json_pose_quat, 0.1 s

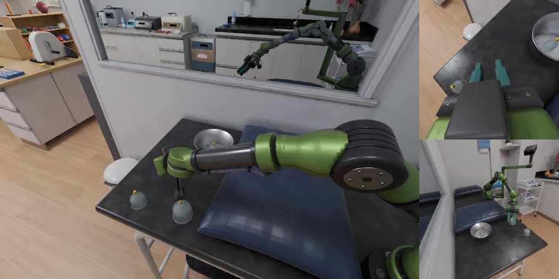R 524 415 122, 76 6 -65, 9 -100 2, 30. Camera 59 466 559, 73 -31 -61, -39 -92 0
{"arm": {"position": [0.524, 0.415, 0.122], "rotation": [0.010, -0.907, -0.046, -0.419], "gripper": 0.030}}

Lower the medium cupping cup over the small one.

{"arm": {"position": [0.502, 0.465, 0.115], "rotation": [0.031, -0.912, -0.090, -0.399]}}
